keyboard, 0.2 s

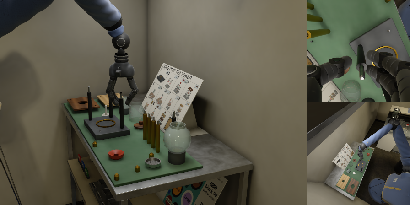R -137 470 1486, 0 100 0, -98 0 17, 25, tips 0 -24 176, 15 23 178, -15 24 178. Base. Camera 643, 0 31 95, 100 -1 0

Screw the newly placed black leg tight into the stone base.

> w1 q21
